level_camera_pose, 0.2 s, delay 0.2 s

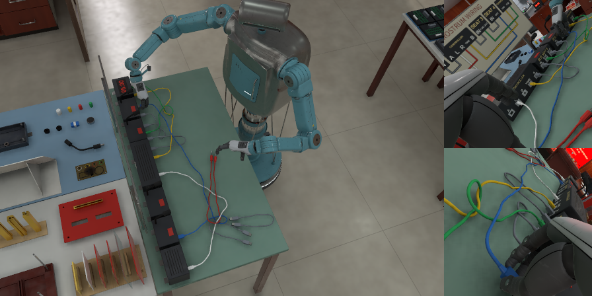R -336 1755 1394, -8 100 -6, 40 -3 -91, 10, tips 16 33 124, 23 58 126, 3 58 125. L 111 1612 1006, -29 96 5, 94 29 -18, 96, tips 15 12 123, 21 -106 124, 4 -106 125. Base. Camera 1795, 4 84 54, 100 -4 0
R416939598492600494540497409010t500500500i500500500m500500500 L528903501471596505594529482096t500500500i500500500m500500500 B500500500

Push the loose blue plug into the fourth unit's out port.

R414939598493600494540497409000t503525490i498483493m501490496
